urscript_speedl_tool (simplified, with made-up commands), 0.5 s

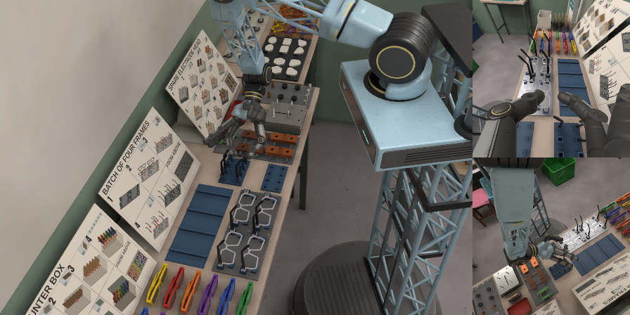R -61 1195 1221, -23 57 -79, -96 0 29, 24, tips 0 -25 176, 30 123 158, 0 23 178, -30 125 157. Camera 1390, -5 71 71, 100 7 0

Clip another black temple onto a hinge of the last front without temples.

speedl(in_tool([-0.107, 0.140, -0.116, 0.01, 0.00, -0.01]), a=5)
rq_move(214)
set_thumb([0.000, 0.000, 0.000])
set_index([0.000, 0.000, 0.000])
set_middle([0.000, 0.000, 0.000])
set_ring([0.000, 0.000, 0.000])
